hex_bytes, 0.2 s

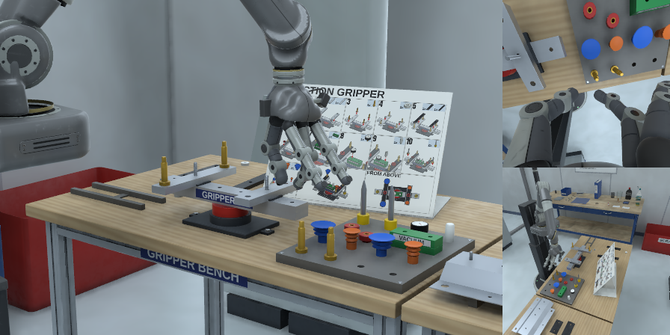R 72 392 1551, 2 100 -3, 60 -4 -80, 27, tips 0 -26 176, 30 122 159, 0 24 178, -30 122 160. Base. Camera 555, 0 24 97, 100 1 0

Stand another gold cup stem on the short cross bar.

884A928A7800800800D15800800800800800800800800800800800800800800800
